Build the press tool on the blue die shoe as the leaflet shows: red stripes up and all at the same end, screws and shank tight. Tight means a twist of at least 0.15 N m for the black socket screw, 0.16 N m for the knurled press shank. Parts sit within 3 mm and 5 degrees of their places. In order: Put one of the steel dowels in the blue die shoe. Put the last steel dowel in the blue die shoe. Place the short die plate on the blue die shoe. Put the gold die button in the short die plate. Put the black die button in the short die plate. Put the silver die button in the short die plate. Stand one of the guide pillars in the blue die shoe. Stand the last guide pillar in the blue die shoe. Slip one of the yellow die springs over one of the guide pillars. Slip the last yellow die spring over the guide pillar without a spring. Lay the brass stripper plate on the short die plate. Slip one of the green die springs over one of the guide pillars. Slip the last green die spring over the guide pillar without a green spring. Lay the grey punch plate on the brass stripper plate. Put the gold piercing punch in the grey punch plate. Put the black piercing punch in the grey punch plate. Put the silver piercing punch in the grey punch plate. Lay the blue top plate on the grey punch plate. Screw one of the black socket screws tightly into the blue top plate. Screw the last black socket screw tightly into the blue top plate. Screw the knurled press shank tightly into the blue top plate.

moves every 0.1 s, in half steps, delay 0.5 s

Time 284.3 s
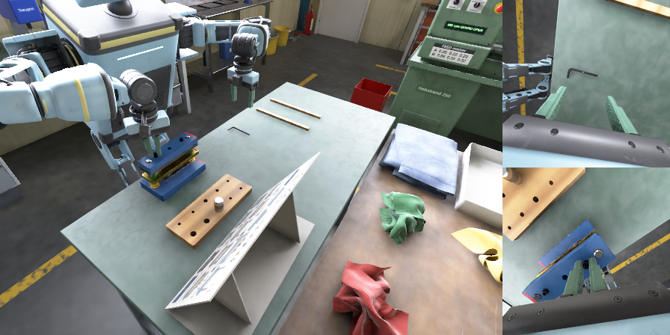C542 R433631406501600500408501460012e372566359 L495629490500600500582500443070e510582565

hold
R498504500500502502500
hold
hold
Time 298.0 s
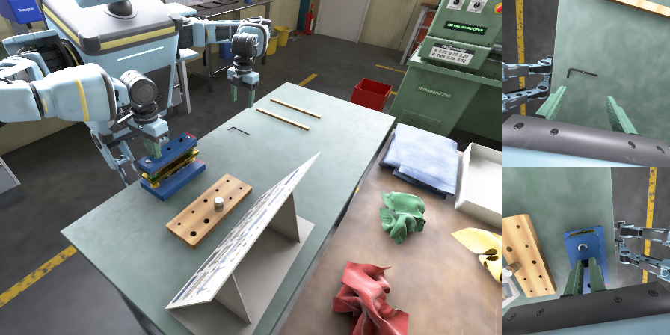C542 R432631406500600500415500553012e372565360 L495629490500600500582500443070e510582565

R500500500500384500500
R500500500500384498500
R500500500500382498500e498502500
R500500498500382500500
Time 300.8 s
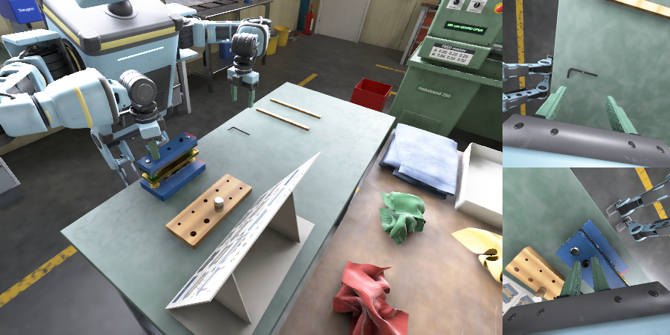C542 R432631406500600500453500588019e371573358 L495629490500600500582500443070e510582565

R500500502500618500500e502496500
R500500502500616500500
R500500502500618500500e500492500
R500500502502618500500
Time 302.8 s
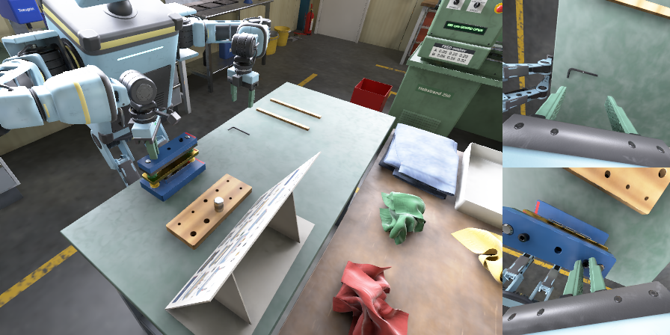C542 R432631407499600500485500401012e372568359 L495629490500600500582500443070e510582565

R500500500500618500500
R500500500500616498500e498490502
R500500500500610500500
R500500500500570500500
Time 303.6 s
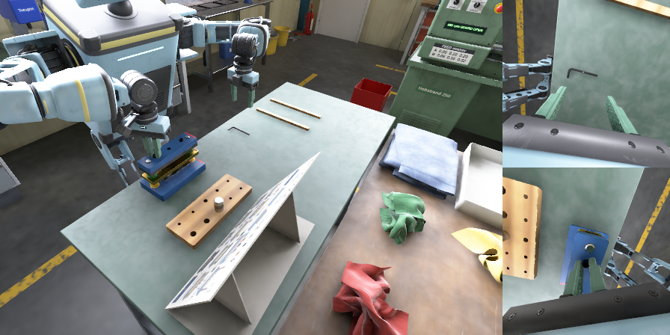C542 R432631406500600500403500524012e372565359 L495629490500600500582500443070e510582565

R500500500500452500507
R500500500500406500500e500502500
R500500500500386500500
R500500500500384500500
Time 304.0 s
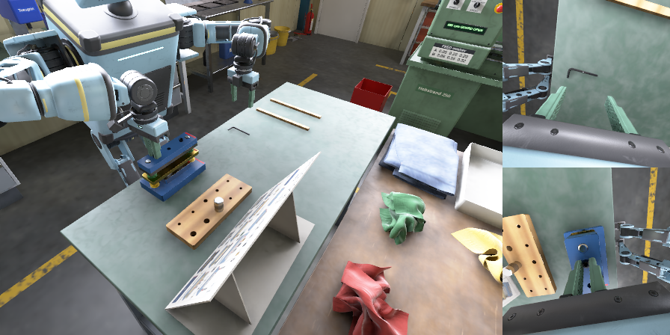C542 R432631406500600500415500552012e372565360 L495629490500600500582500443070e510582565

R500500500500382500500e498506498
R500500500500382500500
R500500500500382500500
R500500500500384500500e498506498
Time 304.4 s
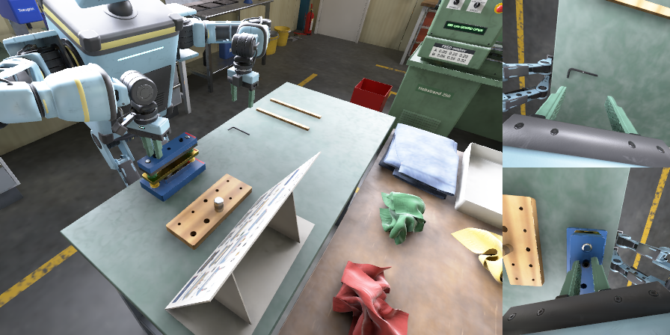C542 R432631406500600500402500519019e372565359 L495629490500600500582500443070e510582565

R500500500500382500500
R500500500500382500500
R500500500500382500500e500502500
R500500500500382500500
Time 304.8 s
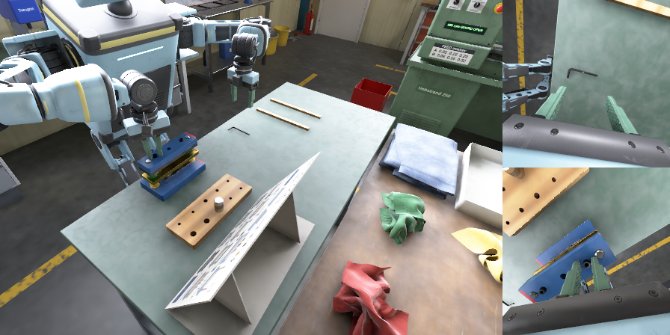C542 R432631407500600500423500436019e372567359 L495629490500600500582500443070e510582565

R500500500500382500500
R500500500500384500500e500504500
R500500500500384500500
R500500500500382500500
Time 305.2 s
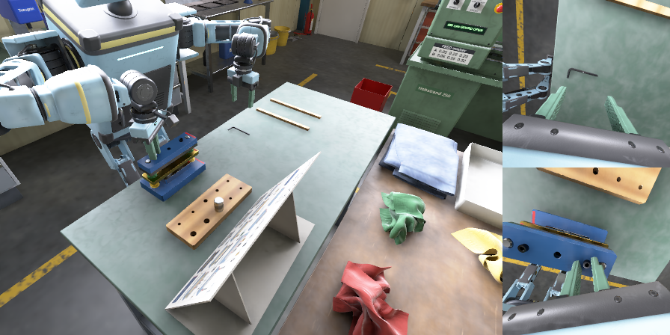C542 R432631407500600500501500400019e372569359 L495629490500600500582500443070e510582565

R500500500500382500500e500504500
R502500500500384500500
R502500500500382500500
R500500500500382500500e500504500
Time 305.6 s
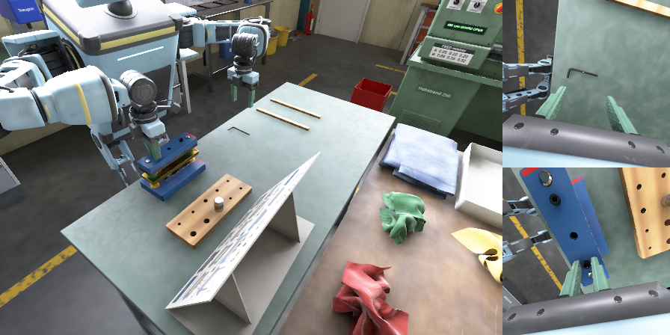C542 R432631407500600500584500446019e372570359 L495629490500600500582500443070e510582565

R500498500500384500500
R500498500500382500500
R500500500500382502500e500504498
R500502500500382500500
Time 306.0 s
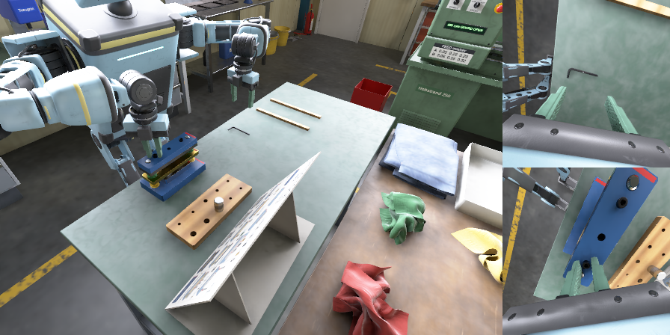C542 R431631406500600500598500520019e371571359 L495629490500600500582500443070e510582565

R500500500500382500500
R498500500500392500500e500500500
R500500500500432500500
hold
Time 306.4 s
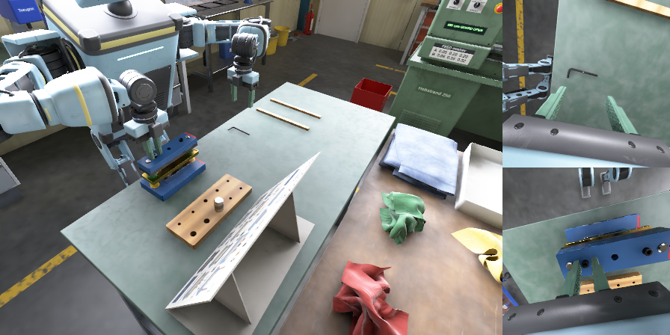C542 R432631406501600500546500589019e371572358 L495629490500600500582500443070e510582565

R500498500500496500500
hold
R500500500
R500500500500508500481
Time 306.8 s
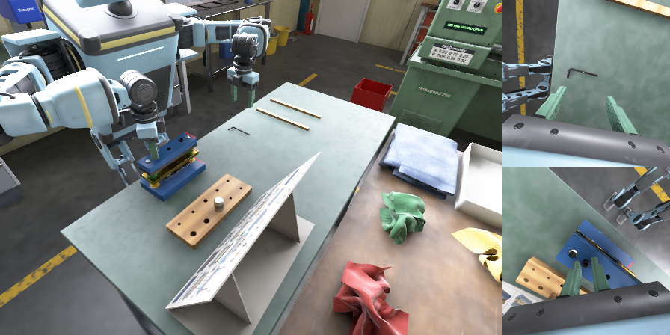C542 R432631406500600500463500593019e371573358 L495629490500600500582500443070e510582565

R500500500500550500500
R500500500500594500500
R500500502500614500500e498494500
R500500502500616500500
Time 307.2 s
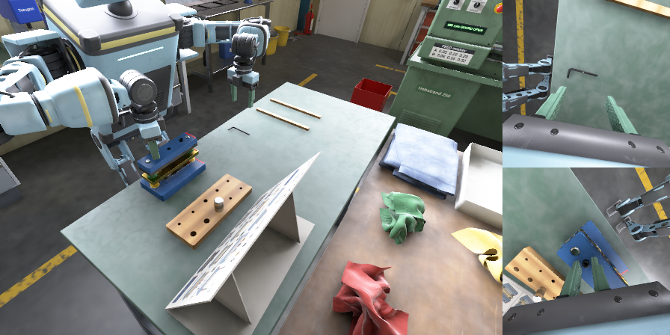C542 R432631406500600500453500588019e371573358 L495629490500600500582500443070e510582565

R500500502500618500500
R500500502500618500500e500494500
R500500502500618500500
R500500502500618500500e502492502
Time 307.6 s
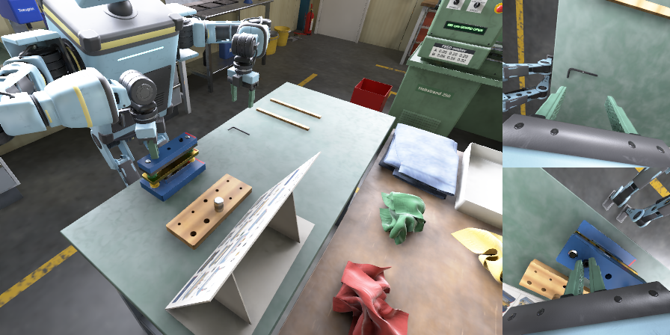C542 R432631406500600500487500599011e371573358 L495629490500600500582500443070e510582565

R500500502500616500500
R500500502502618500500
R500500502502618500500e498490500
R500500502500618500500
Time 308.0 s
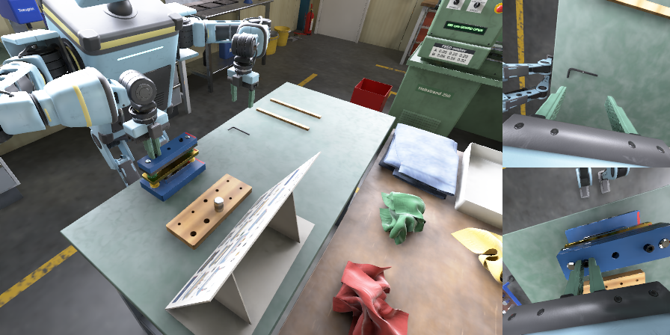C542 R432631406500600500568500573011e371572358 L495629490500600501582501443070e510582565

R500500502500616500500
R500500502500616500500
R500500502500618500500e502492502
R502500502500618500500
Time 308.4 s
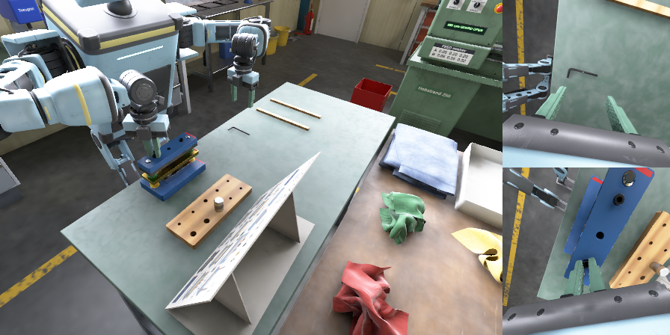C542 R431631406500600500600500493011e371571359 L495629490500600500582500443070e510582565

R500502502500620500500
R500502502500614500500e500494500
R498500502500586500500
R500500502500556500500
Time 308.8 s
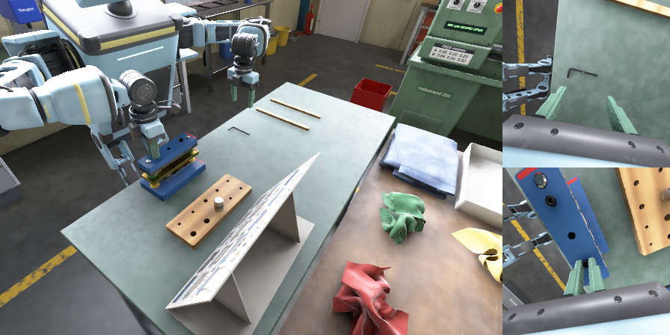C542 R432631407500600500558500419011e371569359 L495629490500600500582500443070e510582565

R500500502500542500500
R500500502500538500500
R500500502500538500500
R502500502500542500500
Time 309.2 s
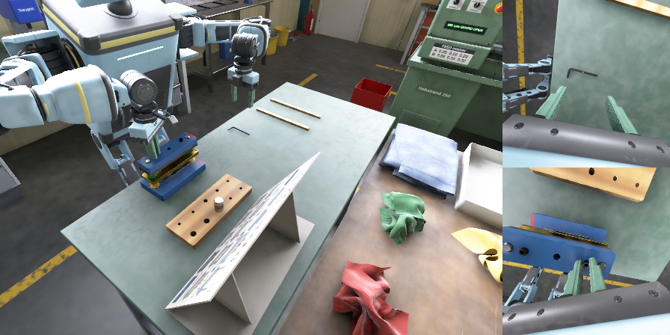C542 R432631407500600500475500403012e372568359 L495629490500600501582501443070e510582565

R500500500500494500500
hold
hold
hold
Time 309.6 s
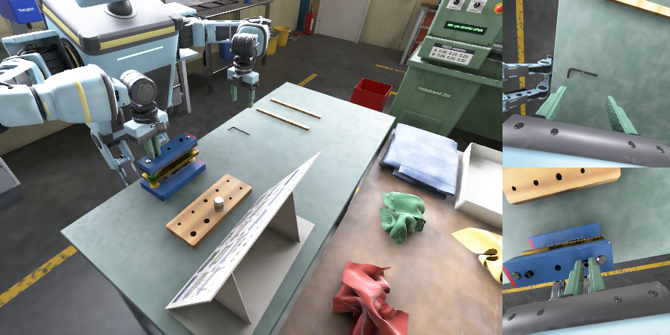C542 R432631407500600500442500418011e372567359 L495629490500600500582500443070e510582565

hold
R500500500500548500500
R500500500500596500500e500488502
R500500500500616500500
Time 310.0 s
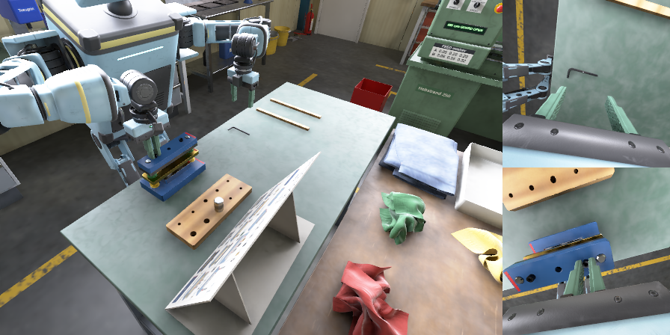C542 R432631407500600500439499421011e372568359 L495629490500600500582500443070e510582565

R500500500500618500500
R500500500500616500500
R500500500500608500500e502494502
R500500500500568502500
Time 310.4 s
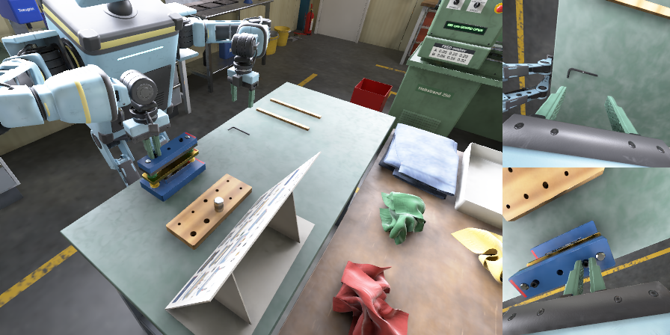C542 R432631407500600500416500446012e372567359 L495629490500600500582500443070e510582565

hold
R498500500500504500500
hold
hold
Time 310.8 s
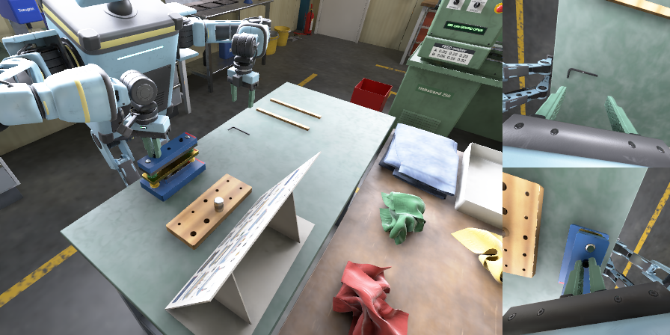C542 R432631406500600500402500519012e372567359 L495629490500600500582501443070e510582565

R498500500500500500532
hold
R500500500
hold
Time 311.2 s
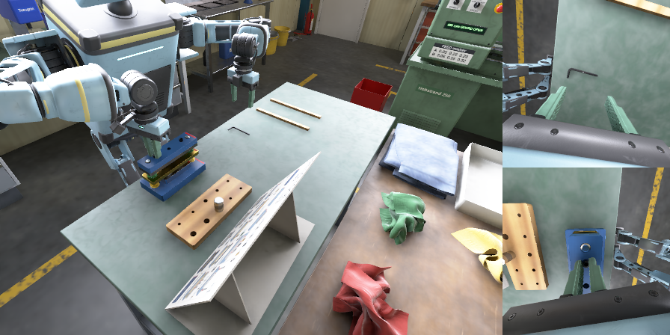C542 R432631406500600500408500538012e372566359 L495629490500600500582500443070e510582565

R502496500
R506478498500498500500
R510462495500490500500
R517470491500466500500
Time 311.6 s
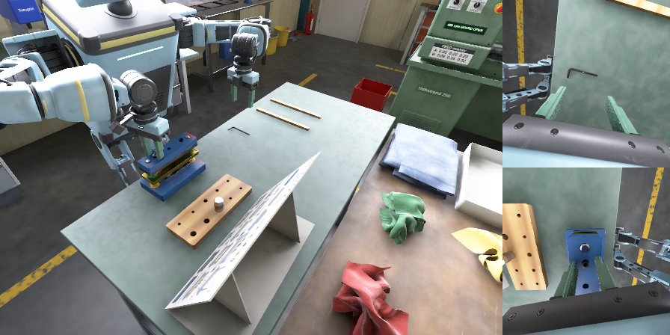C542 R432631406500600500408500538039e372566359 L495629490500600500582500443070e510582565

R521488489500440500500
R525500486500428500500e514502503
R529506484500426500500e516502503
R531508484500426500500
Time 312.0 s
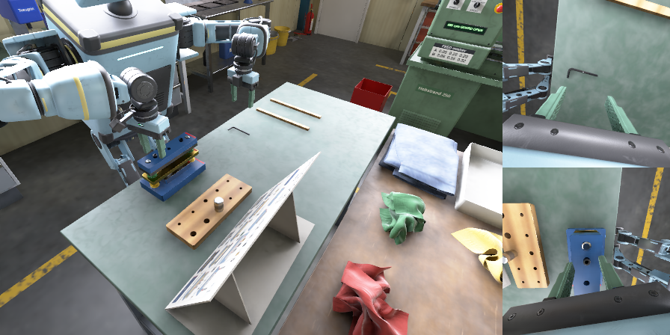C542 R433627406500600500406500535044e372564360 L495629490500600500582500443070e510582565

R531510484500424500500
R531508484500424498500
R531510482500426498500
R531508482500426500500
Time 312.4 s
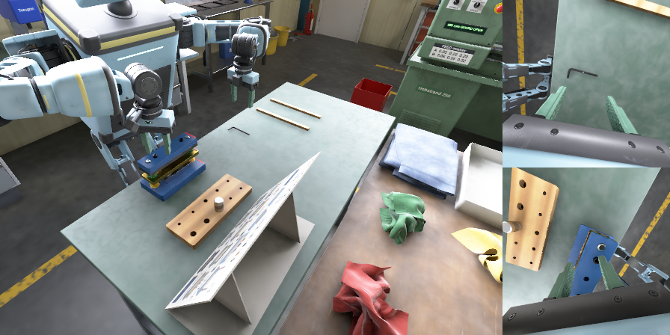C542 R439626403499600500401499487044e375564360 L495629490500600500582501443070e510582565

R531510484500424500500e518504505
R531510484500424498500
R531508484500424498500
R531510484500424500500
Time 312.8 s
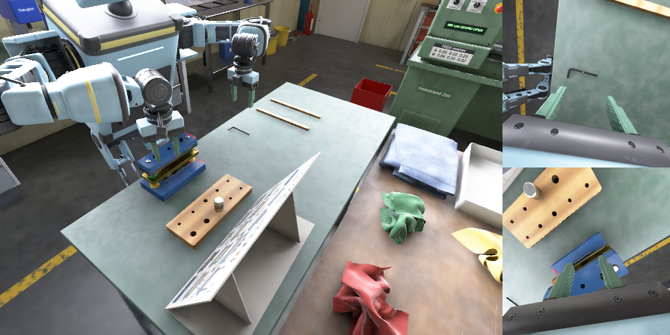C542 R445628400500600500419500441044e378567361 L495629490500600500582500443070e510582565

R531508482498426500500
R531508484498424500500
R531508484500424500500
R531510484500424500500e518504507
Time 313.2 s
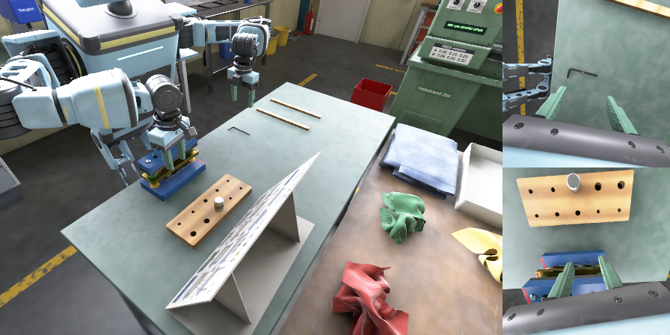C542 R451630397500600500464500407044e382569362 L495629490500600500582500443070e510582565

R529510484500426498500
R529508484500426500500
R531508484500424500500
R533510482500424500500
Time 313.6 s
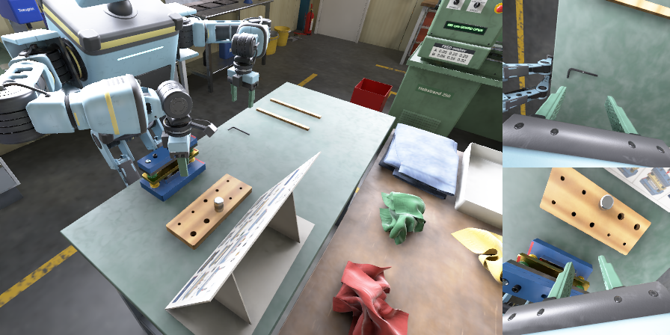C542 R459632393499600500527500404044e388572364 L495629490500600500582500443070e510582565

R533510482500424500500
R531510484500424500500
R529510486500426500500
R531508484500426498500
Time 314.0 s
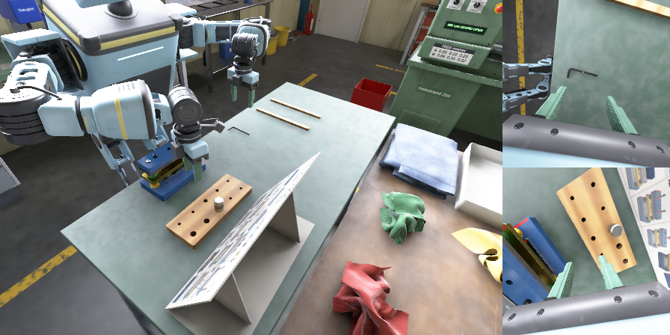C542 R464633389499600500569500428044e391573365 L495629490500600500582500443070e510582565

R531508484500424498500
R531510484500424500500e525502518
R529510484500426500500
R525510488500434500500
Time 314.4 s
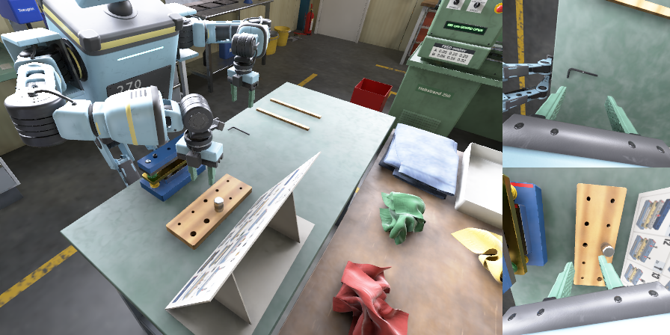C542 R471636386499600500597501477044e396576368 L495629490500600500582500443070e510582565

R517516491500448500500
R511522493498470500500
R506528494
R504520498
